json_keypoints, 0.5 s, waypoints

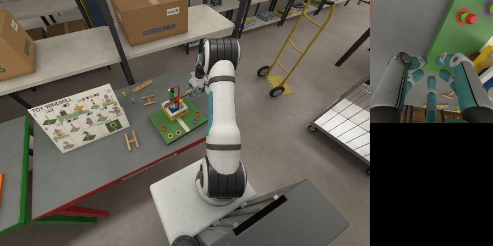R 635 -246 126, 5 15 -99, 39 91 15, 32, tips 0 -24 147, 23 -7 146, 14 19 147, -14 19 147, -23 -7 147. Base. Camera 6 153 888, 49 -25 -83, -46 -89 0
{"arm": {"points": [629.9, -263.5, 244.2, 625.1, -269.4, 121.6, 645.5, -222.4, 129.6], "thumb": [0.0, -24.2, 146.9], "index": [22.8, -7.4, 146.4], "middle": [13.9, 19.5, 146.7], "ring": [-13.7, 19.3, 146.7], "little": [-23.0, -7.3, 146.6]}, "base": [0.0, 0.0, 0.000]}

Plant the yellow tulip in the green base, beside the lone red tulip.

{"arm": {"points": [690.7, -240.6, 260.9, 686.8, -255.4, 139.1, 705.8, -207.2, 143.7], "thumb": [0.0, -23.8, 146.9], "index": [22.4, -7.7, 146.4], "middle": [13.4, 18.8, 147.0], "ring": [-14.2, 18.7, 146.8], "little": [-22.6, -7.4, 146.5]}, "base": [0.2, 0.0, 0.000]}
